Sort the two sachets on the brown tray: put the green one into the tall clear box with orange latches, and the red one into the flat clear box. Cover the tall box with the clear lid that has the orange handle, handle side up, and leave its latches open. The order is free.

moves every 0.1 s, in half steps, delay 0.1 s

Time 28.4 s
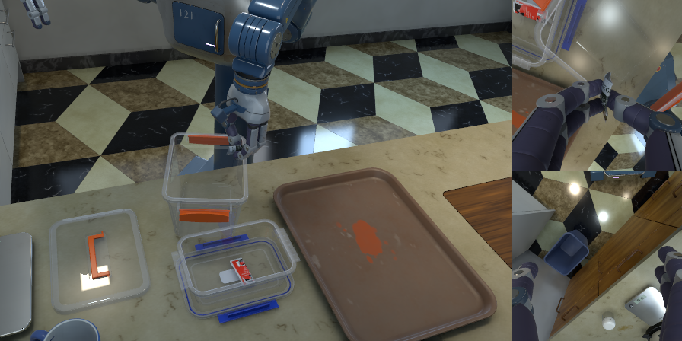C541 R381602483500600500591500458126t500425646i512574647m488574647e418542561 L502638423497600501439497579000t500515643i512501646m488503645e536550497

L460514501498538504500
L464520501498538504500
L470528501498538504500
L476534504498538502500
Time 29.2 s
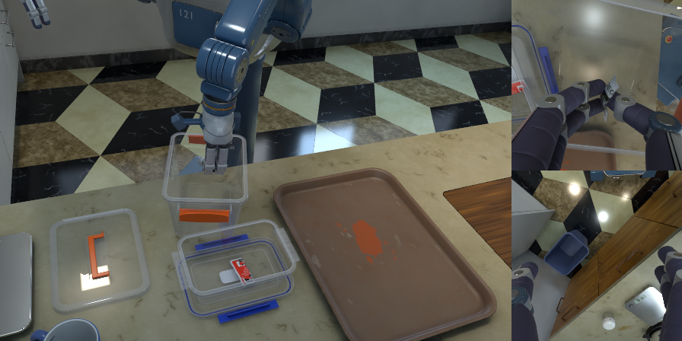C541 R381602483500600500591500458126t500425646i512574647m488574647e418542561 L490651422494600502486498599000t500514643i512501646m488503645e525553492

L500574504496538502500
L504578504496534502500
L506578502498528502500
L508564502498518502500
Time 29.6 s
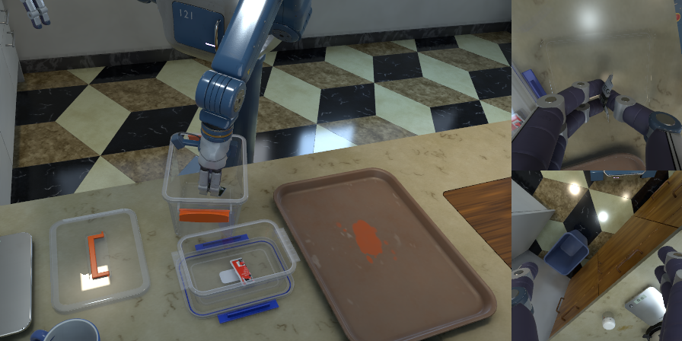C541 R381602483500600500591500458126t500425646i512574647m488574647e418542561 L490666422494600501512500599000t500514643i512501646m488503645e523559487

L506548504m500509495
L504522504t500494497i500502497m500501498
Lt500504500i500485500m500484501
Lt500511502i500480501m500479502
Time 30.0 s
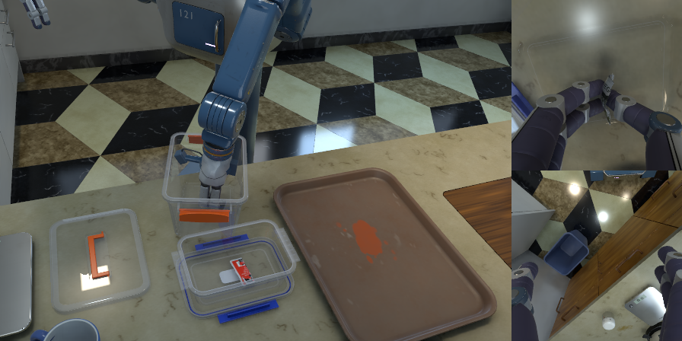C541 R381602483500600500591500458126t500425646i512574647m488574647e418542561 L490675422493600501517500598000t500515643i512501645m488502644e522563483

Lt500513503i500474502m500473503
Lt500509502m500481501
Lm500489500
hold
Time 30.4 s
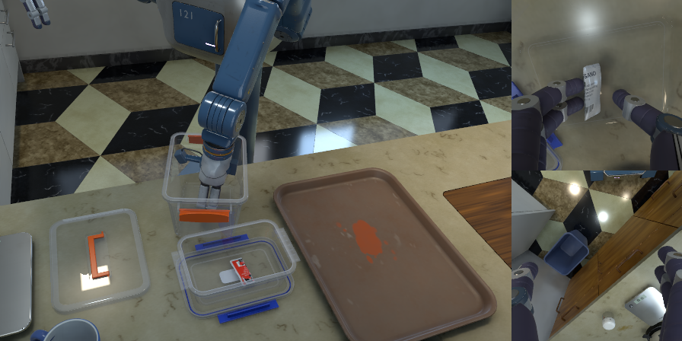C541 R381602483500600500591500458126t500425646i512574647m488574647e418542561 L490675422493600501517500598033t500527646i512477647m488477647e522563483

hold
hold
hold
hold
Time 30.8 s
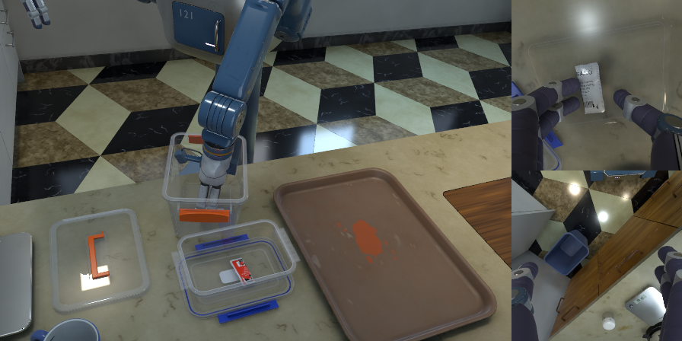C541 R381602483500600500591500458126t500425646i512574647m488574647e418542561 L490675422493600501517500598036t500527646i512474647m488474646e522563483

hold
L504498502
hold
hold
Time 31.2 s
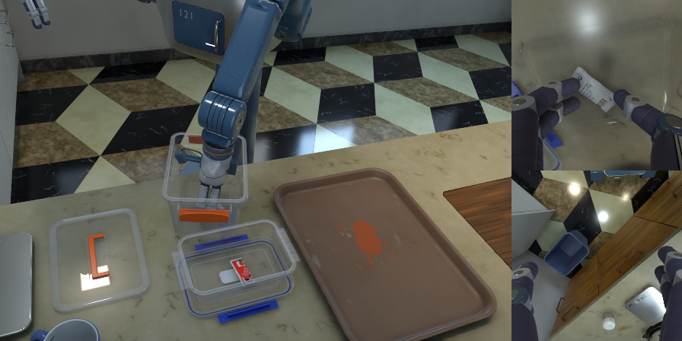C541 R381602483500600500591500458126t500425646i512574647m488574647e418542561 L490675422493600501517500598036t500527646i512474647m488474646e522563483

hold
hold
hold
hold
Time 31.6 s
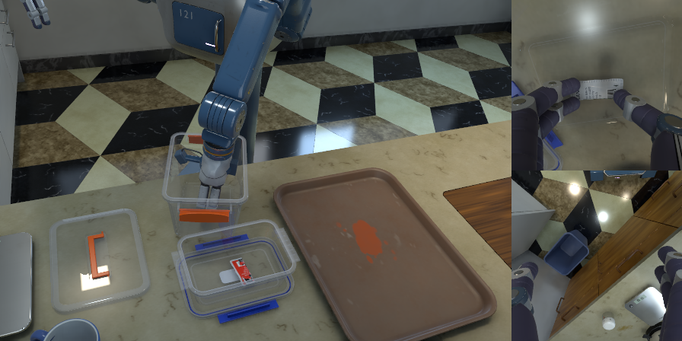C541 R381602483500600500591500458126t500425646i512574647m488574647e418542561 L490675422493600501517500598036t500527646i512474647m488474646e522563483

hold
hold
hold
hold
